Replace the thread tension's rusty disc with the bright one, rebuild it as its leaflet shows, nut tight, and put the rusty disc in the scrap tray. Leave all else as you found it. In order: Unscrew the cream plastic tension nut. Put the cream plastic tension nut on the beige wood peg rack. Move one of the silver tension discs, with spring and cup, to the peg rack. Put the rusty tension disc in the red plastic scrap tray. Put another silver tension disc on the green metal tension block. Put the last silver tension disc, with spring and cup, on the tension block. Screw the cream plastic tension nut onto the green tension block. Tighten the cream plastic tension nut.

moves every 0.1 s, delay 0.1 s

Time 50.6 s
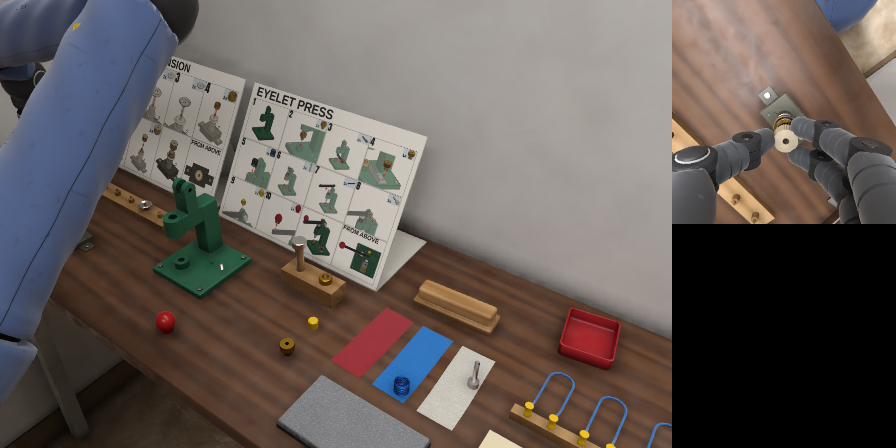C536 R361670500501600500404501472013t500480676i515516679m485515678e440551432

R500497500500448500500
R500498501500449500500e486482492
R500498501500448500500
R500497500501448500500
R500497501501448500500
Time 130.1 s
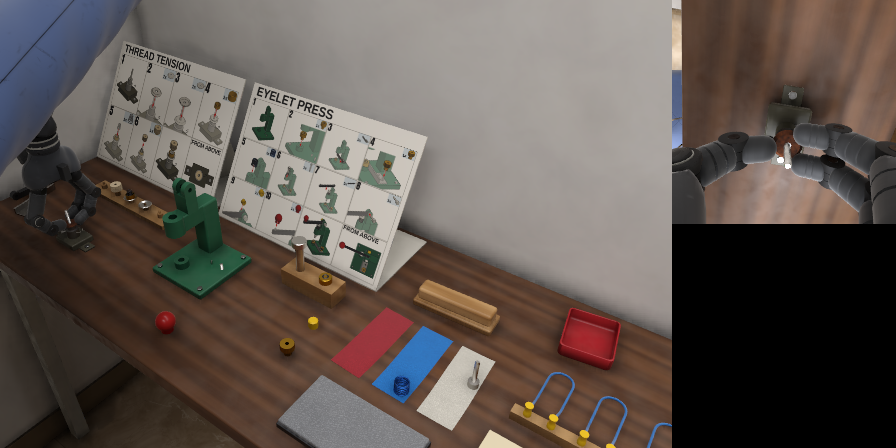C536 R360683500500600499551501586013t500482659i515517660m485517660e436535449

Ri500501500m500495500
Rm500495500
Rm500495500
Rm500494500
hold
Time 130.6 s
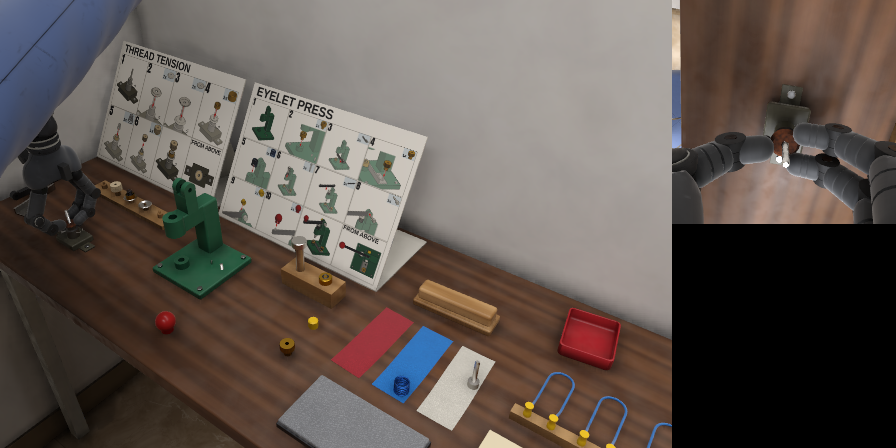C536 R360683500500600499551500586013t500479659i515517660m485512661e436535449

Rt500503499i500498499m500498498
hold
Rt500503499m500498498
hold
hold
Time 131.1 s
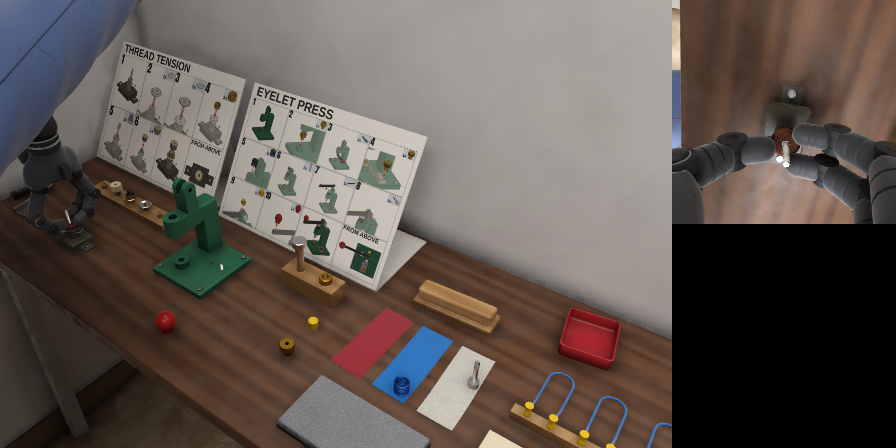C536 R360683500500600499551500586011t500481658i515517660m485512660e436535449

R498498499
R498497500
R498496500
R498495500
R498494500
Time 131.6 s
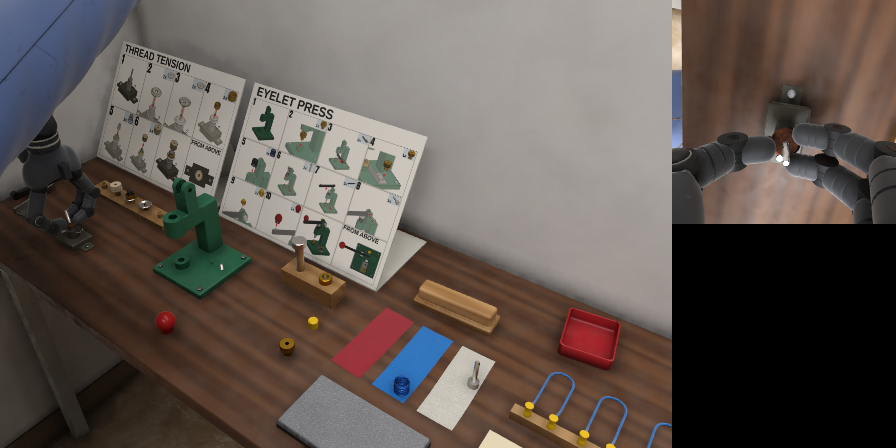C536 R360682500500600499551501586011t500481658i515517660m485512660e436535449

R498493499
R498493499
R498494499
R498496499
R498496499
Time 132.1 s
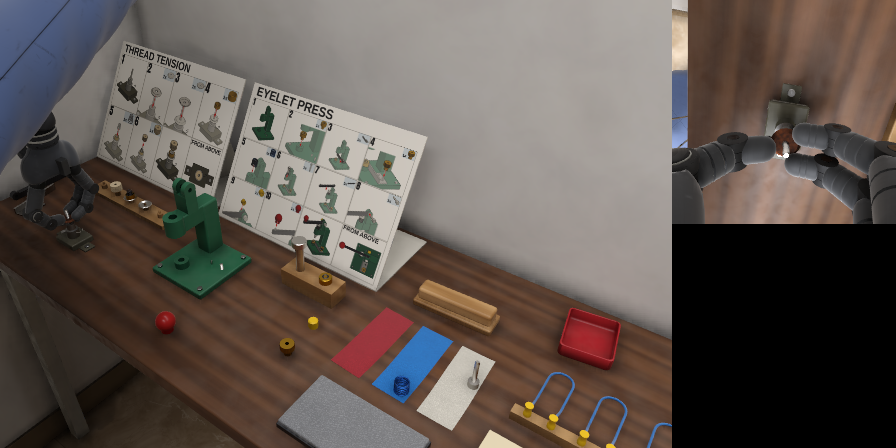C536 R360680500500600499551500586011t500481658i515517660m485512660e436533448

hold
hold
hold
R499498499
hold
R500497500
